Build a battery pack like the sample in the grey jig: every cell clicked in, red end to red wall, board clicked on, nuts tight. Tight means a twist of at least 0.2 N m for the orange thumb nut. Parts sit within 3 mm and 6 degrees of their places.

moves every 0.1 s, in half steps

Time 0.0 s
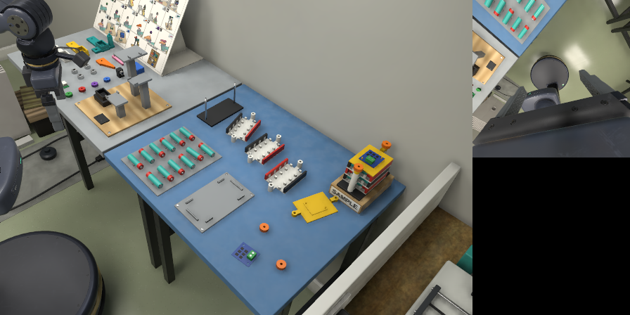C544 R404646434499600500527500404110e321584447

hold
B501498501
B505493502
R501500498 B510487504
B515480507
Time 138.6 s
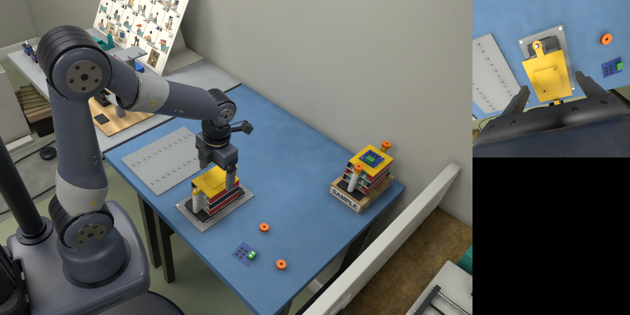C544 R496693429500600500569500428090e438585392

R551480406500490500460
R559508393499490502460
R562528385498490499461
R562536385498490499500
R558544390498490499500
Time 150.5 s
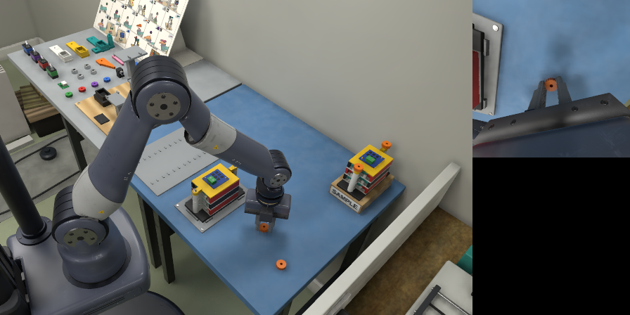C544 R529719408499600500599501484022e472599395

R498480499
R497458503500494500500
R490432513500474500500
R482418527500452500500
R475428537500434500500
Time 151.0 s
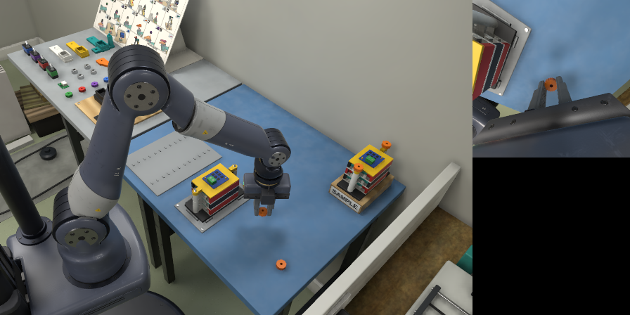C544 R526704412500600500600500509022e463594394

R473450543500426500500
R473464547500420500500
R471472547500420500500
R472478545502422501500
R472480545502422501500
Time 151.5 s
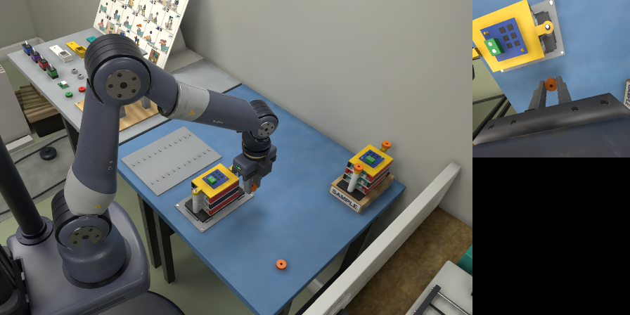C544 R519695425500600500567500574022e454590396

R472480545500422500500
R472480545500420500500
R472480545500420500500
R473482547500418500500
R472484545500420500500
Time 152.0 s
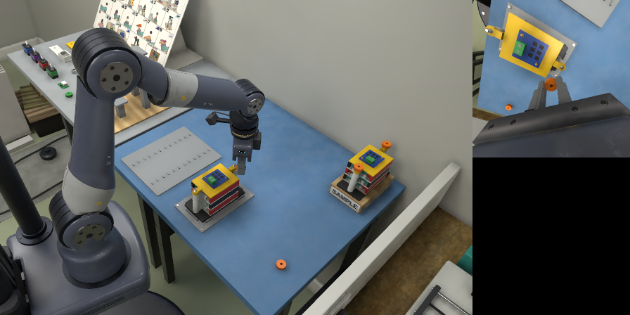C544 R512691437500600499497501600022e450589399

R474488541502426501500
R480498531502446501500
R487506520500464500500
R494506508500484500500
hold
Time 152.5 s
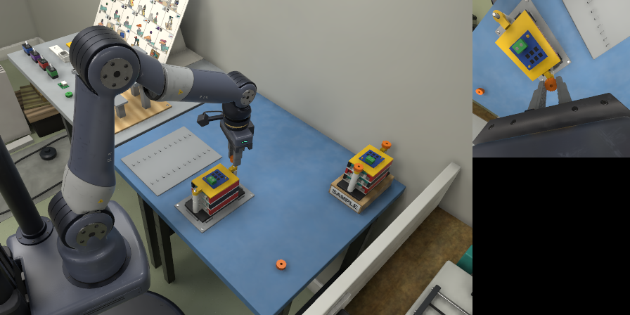C544 R508691444500600500461500592022e448589401

hold
hold
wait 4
R501506498
R501514498
R501516498
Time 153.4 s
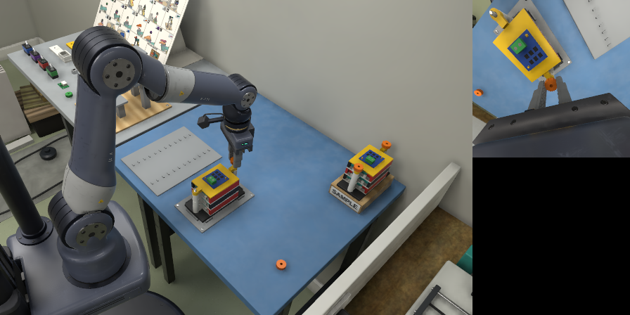C544 R508693444500600500461500592022e449589401

R499514497
hold
R500504500
hold
hold
R500500500502548501500
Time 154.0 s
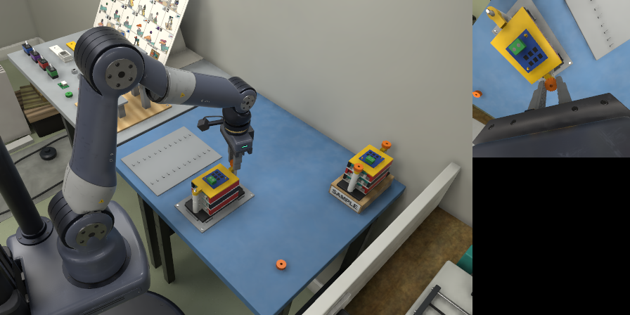C544 R508694443500600499461501592022e450590402

R500500500502598501500
R500500500500618500500
R500500500500622500500
R500500500502620501500
R501500498502620501500
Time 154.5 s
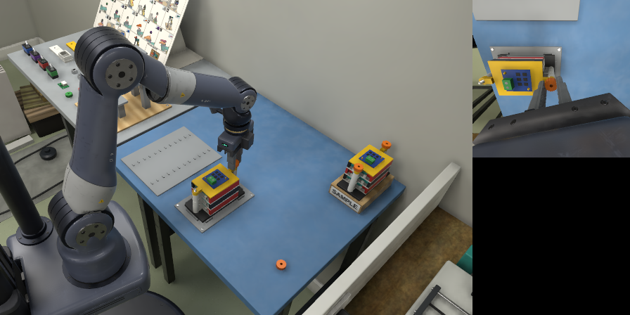C544 R508694443500600500558501581022e450590402

R501500498500622500500
R501500498500622500500
R501500498500620500500
R500500500500622500500
R498500499500618500500
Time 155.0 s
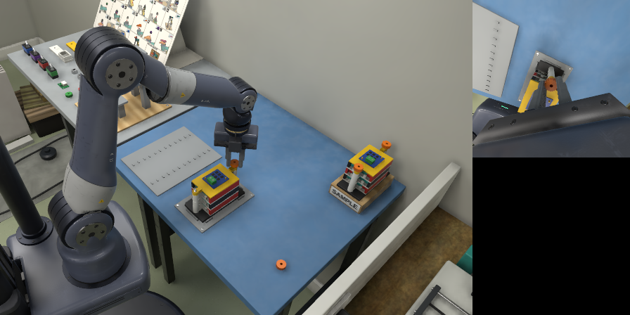C544 R508694443500600499598500482022e450590402

R498500499500620500500
R498500499500618500500
R498500499500620500500
R498500499502620501500
R498500499502620501500
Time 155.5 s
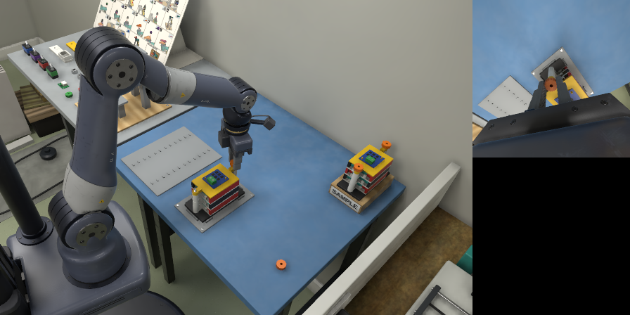C544 R508694443500600500526500403022e450590402

R498500499500620500500
R498500499500618500500
R498500499502620501500
R498500499502620501500
R500500500500618500500
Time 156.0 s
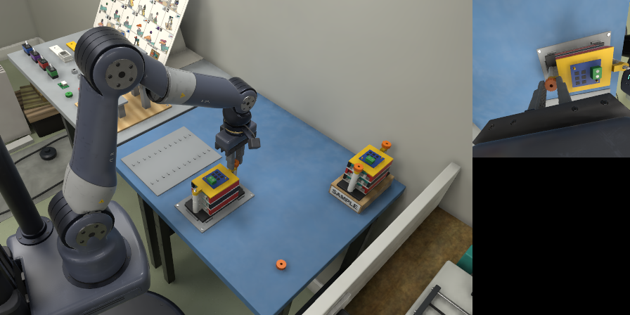C544 R508694443500600500425500434022e450590402

R500500500500622500500
R500500500502622501500
R500500500502622501500
R500500500500622500500
R500500500500614500500
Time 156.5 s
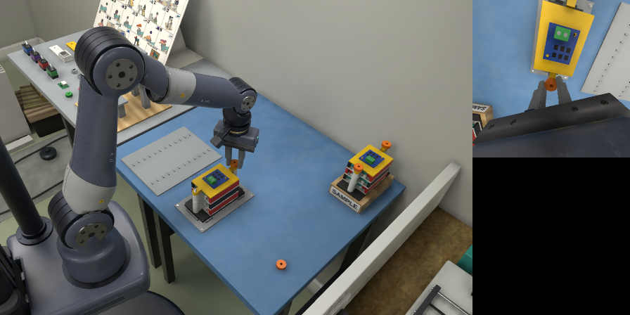C544 R508694443500600499408500540022e450590402

R500500500502570501500
R500500500500526500500
hold
hold
R500500500502498501514
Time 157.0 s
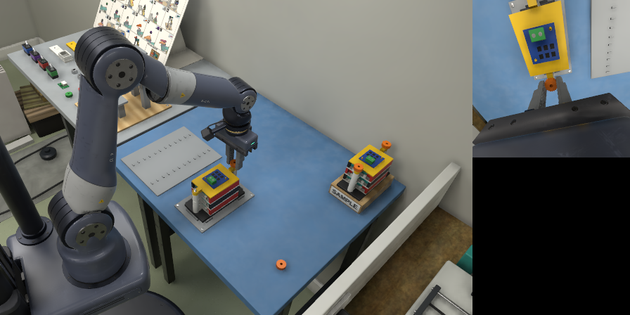C544 R508694443500600499426500567022e450590402

R500500500502498501510
R500500500500500500500
hold
R499498497500492500500
R499498497500450500500
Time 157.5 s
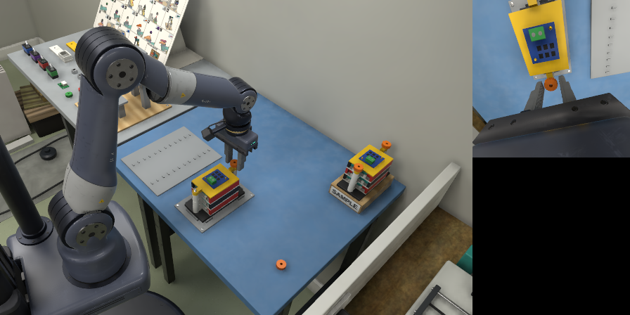C544 R508695444500600500424500565032e450590402

R501498498500404500500
R500500500501384498500
R498500499501382498500
R499498497500380500500
R499498497500378500500
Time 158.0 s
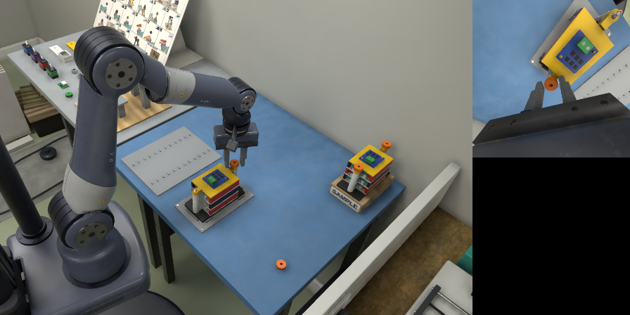C544 R508694444500600500404500471032e450590402

R501500498500378500500
R500500500500382500500
R500498500500378500500
R499498497500380500500
R499498497500378500500
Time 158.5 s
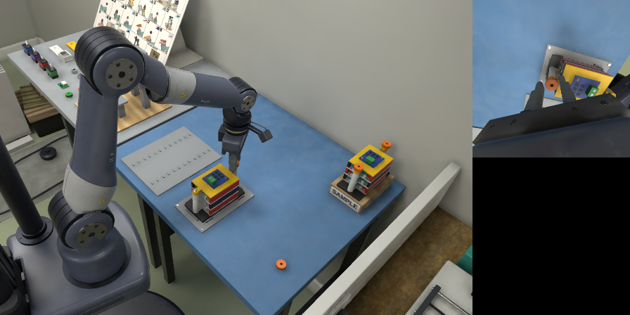C544 R508694444500600500486500401032e450590402

R499500497500380500500
R500500500500382500500
R501500498500382500500
R499498497500378500500
R499498497501380498500
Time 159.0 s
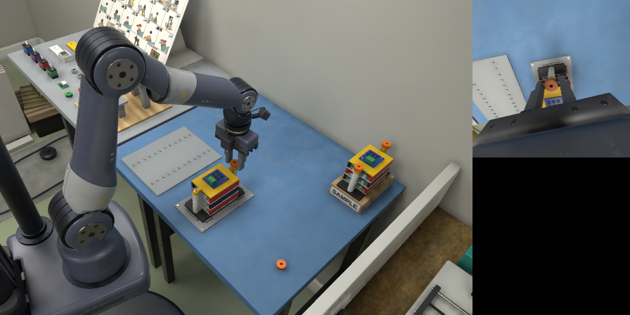C544 R508694443499600500583501444032e450590402

R498500499501380498500
R498500499500382500500
R501500498498382499500
R501498498501378498500
R498498499500378500500
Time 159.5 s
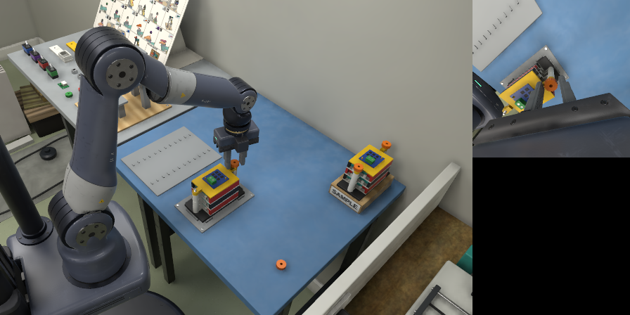C544 R508695444500600500586500551032e450590402

R499498497500380500500
R501500498500382500500
R501500498501382498500
R500500500501380498500
R498498499500388500468
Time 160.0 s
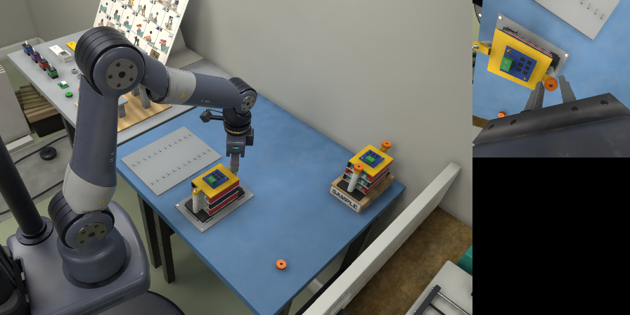C544 R508695444500600500492500600032e450590402

R498498499500428500500
R499500497500474500500
hold
R500500500500508500500
R500500500500550500500
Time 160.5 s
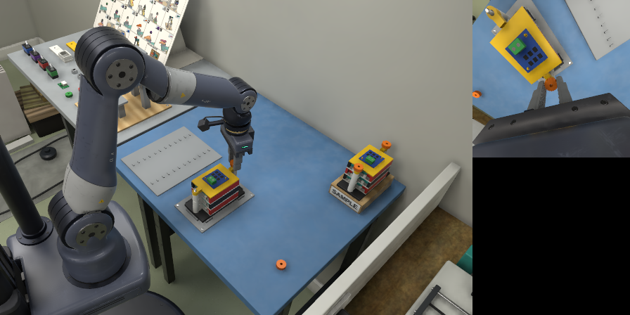C544 R508694443500600500463500593024e450590402

R500500500500596500500
R500500500500616500500
R500500500500622500500
R500500500500622500500
R500500500500620500500
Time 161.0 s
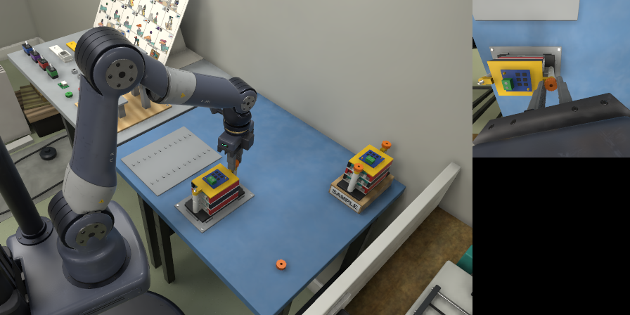C544 R508695443500600500559500581024e450590402

R500500500500620500500
R500500500500622500500
R500500500500622500500
R500500500500622500500
R500500500502622501500
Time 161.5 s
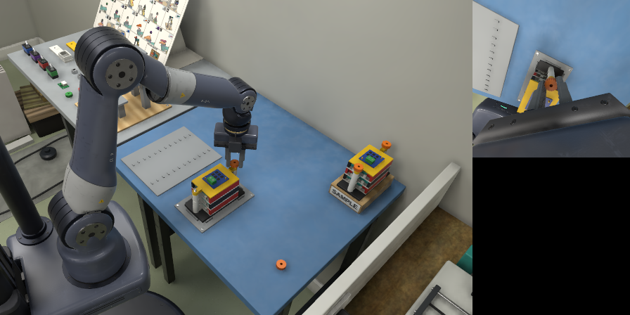C544 R508695443500600499598500482024e450590402

R500500500502622501500
R500500500500622500500
R500500500500618500500
R500500500502620501500
R500500500502622501500
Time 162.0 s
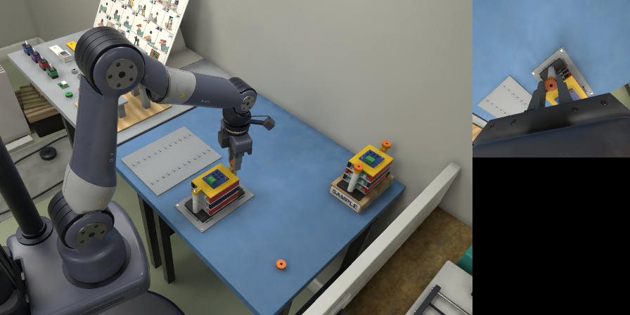C544 R508695443500600500526500403024e450590402

R500500500500620500500
R500500500502620501500
R500500500502622501500
R500500500500622500500
R500500500500622500500
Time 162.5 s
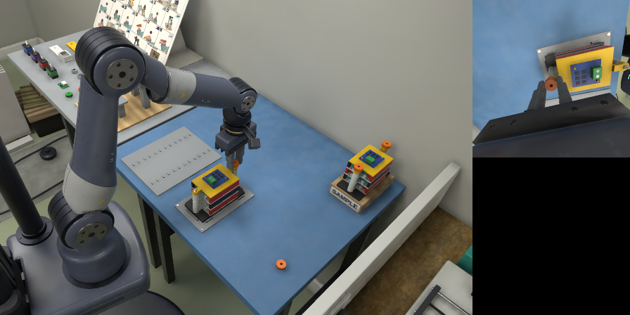C544 R508695443500600499424499435024e450590402

R500500500500620500500
R500500500500618500500
R500500500500618500500
R500500500500622500500
R500500500500614500500
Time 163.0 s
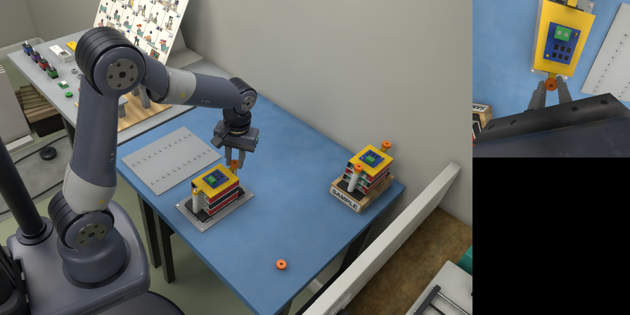C544 R508695443500600500408500539024e450590402

R500500500500572500500
R500500500500526500500
hold
hold
R500500500500498500514
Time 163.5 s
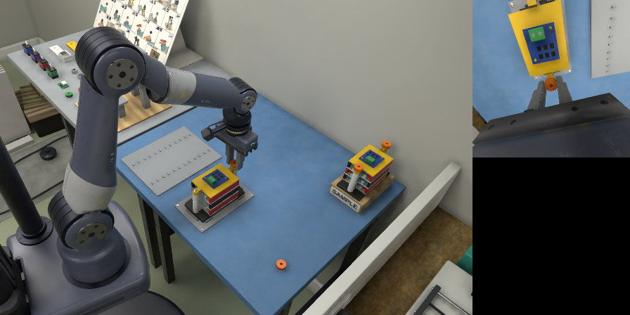C544 R508695443500600499426500567024e450590402

R500500500500498500508
hold
R499498497
R499498497500492500500
R499498497500450500500
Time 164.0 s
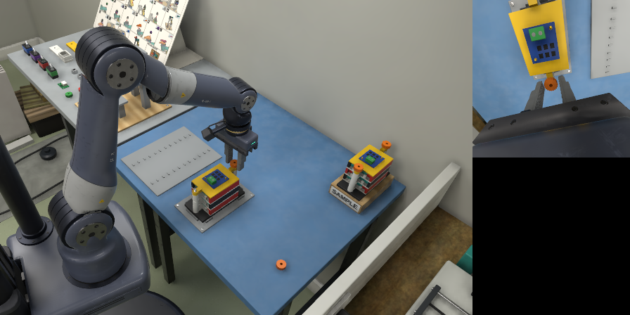C544 R508695444500600499424500565032e450590402

R498500499500404500500
R498500499500384500500
R501500498500382500500
R501498498502378501500
R501498498502380501500
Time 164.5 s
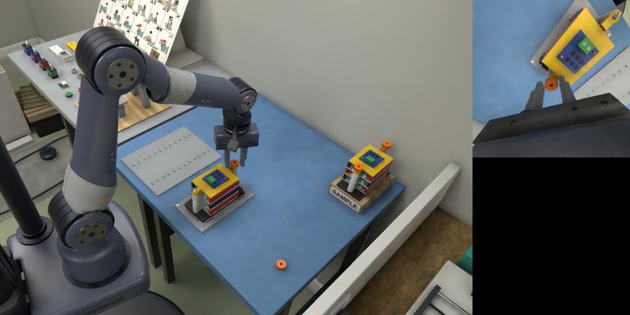C544 R508695444500600500405499470032e450590402

R499498497501380498500
R499500497501382498500
R498500499500380500500
R500500500500380500500
R501498498500380500500
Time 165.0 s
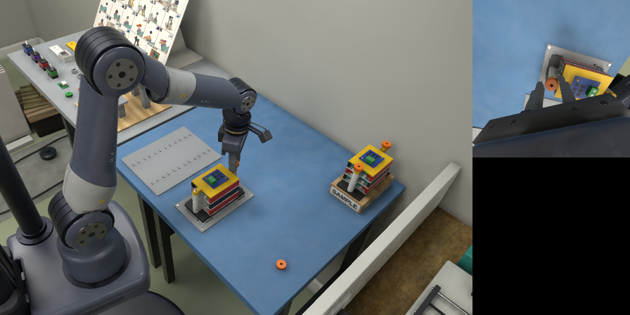C544 R508695444500600500486500401032e450590402

R499498497500380500500
R499500497500380500500
R498500499500378500500
R501498498500378500500
R501498498501378498500
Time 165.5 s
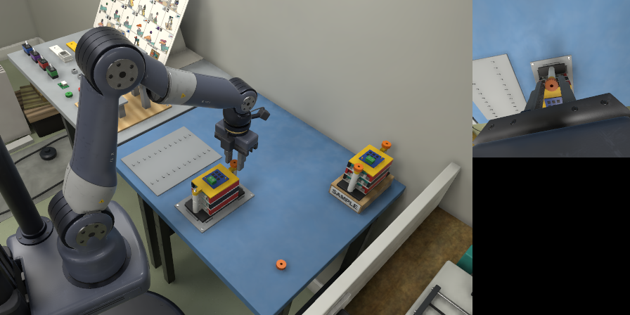C544 R508695444499600500584501445032e450590402

R499500497501382498500
R498500499498380499500
R500498500498380499500
R500498500500380500500
R499500497500380500500
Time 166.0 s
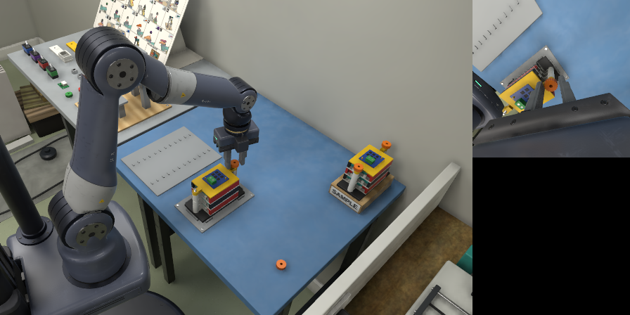C544 R508695444500600499586501551032e450590402

R499500497500380500500
R499500497500378500500
R500498500501378498500
R500498500501380498500
R499498497500390500468
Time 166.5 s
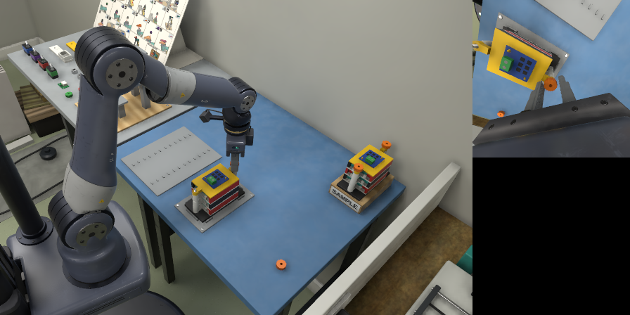C544 R508695444500600500491500600032e450590402

R499500497500430500500
hold
hold
R500500500500508500500
R500500500502550501500
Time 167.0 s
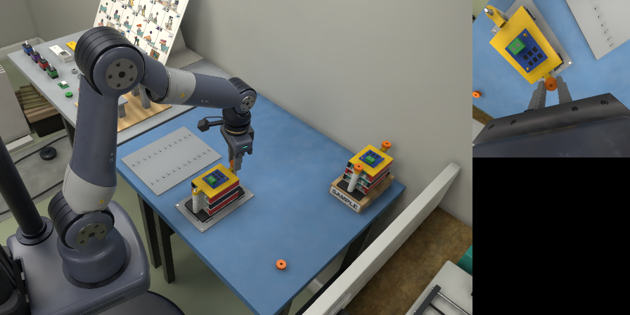C544 R508695443500600499463501593024e450590402

R500500500502596501500
R500500500502618501500
R500500500502620501500
R500500500502622501500
R500500500502620501500
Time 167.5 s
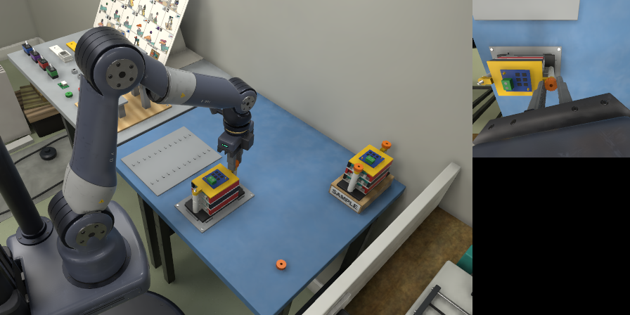C544 R508695443500600499559501581024e450590402

R500500500502620501500
R500500500500620500500
R500500500500618500500
R500500500500620500500
R500500500502620501500
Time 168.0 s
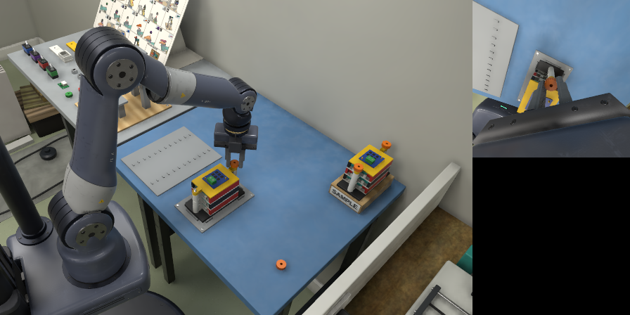C544 R508695443500600499598500482024e450590402

R500500500502622501500
R500500500500618500500
R500500500500620500500
R500500500502622501500
R500500500500622500500
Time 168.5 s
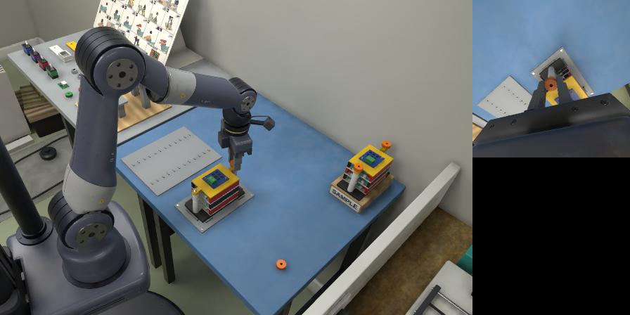C544 R508695443500600500526500403024e450590402

R500500500500620500500
R500500500502620501500
R500500500500620500500
R500500500500620500500
R500500500500620500500
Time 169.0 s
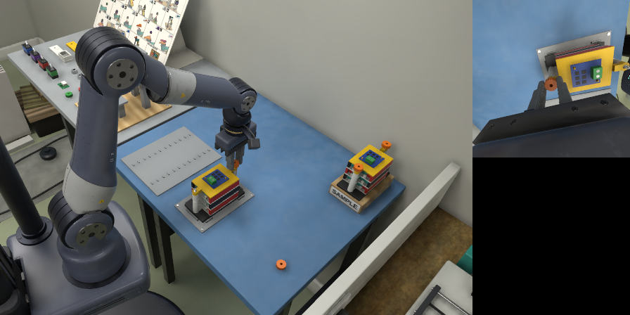C544 R508695443500600499424499435023e450590402

R500500500500620500500
R500500500500622500500
R500500500500618500500
R500500500500618500500
R500500500500612500500
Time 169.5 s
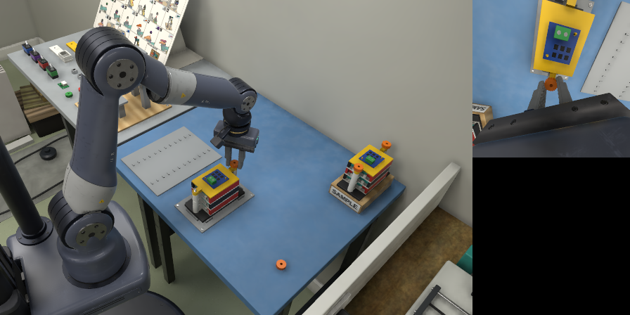C544 R508695443500600499408500540023e450590402

R500500500500570500500
R500500500500526500500
hold
hold
R500500500500500500515
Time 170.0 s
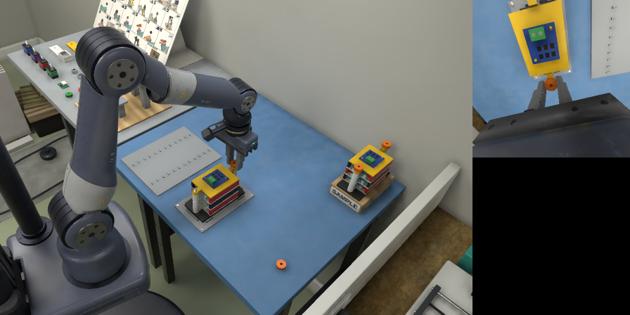C544 R508695443500600499425500567024e450590402

R500500500500500500508
hold
R499498497
R499498497500490500500
R499498497500450500500
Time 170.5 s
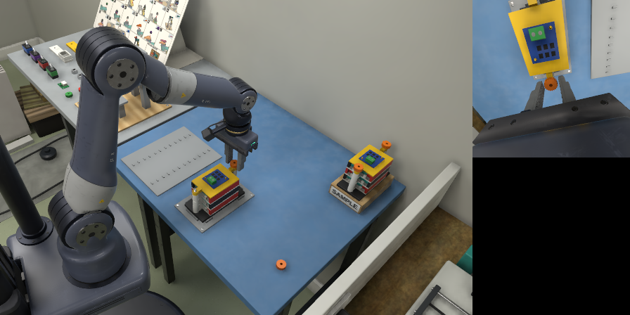C544 R508695444500600499424500565032e450590402

R499500497501406498500
R498500499501386498500
R498498499500382500500
R501498498500378500500
R501500498500378500500
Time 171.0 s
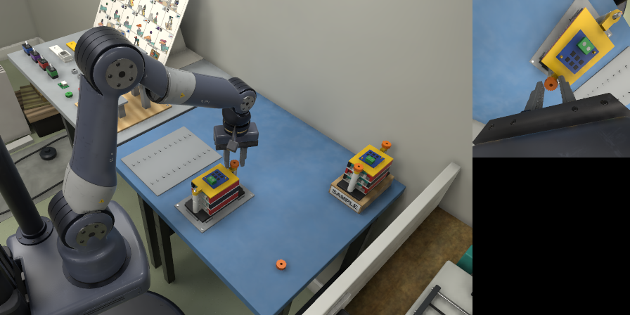C544 R508695444500600500405500469032e450590402

R499500497500382500500
R498500499500380500500
R501498498500380500500
R501498498500378500500
R499500497500382500500
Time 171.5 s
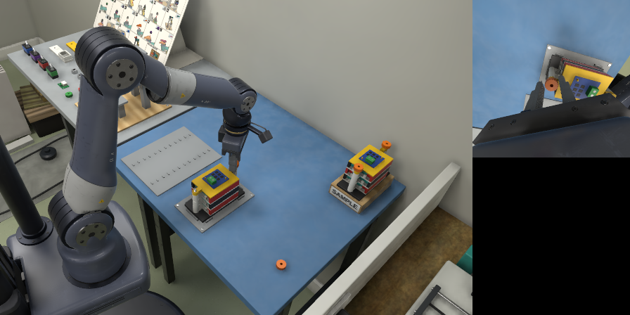C544 R508695443500600500486500401032e450590402

R498500499500380500500
R500498500500378500500
R501498498500380500500
R499500497500382500500
R499500497501382498500
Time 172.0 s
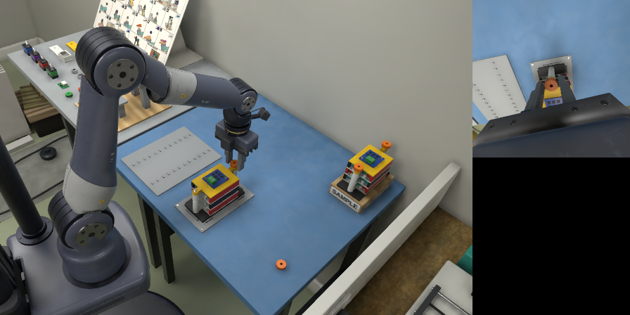C544 R508695444499600500583501444032e450590402

R498500499501378498500
R499498497498380499500
R501498498498378499500
R500498500500380500500
R498500499500380500500
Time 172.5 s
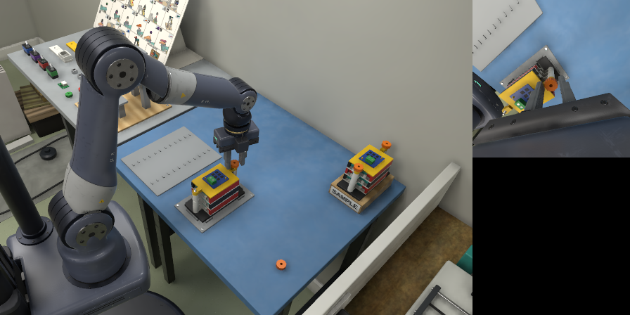C544 R508695444500600500586501551032e450590402

R499500497500380500500
R501500498500378500500
R501498498501380498500
R498498499501380498500
R498498499500390500468
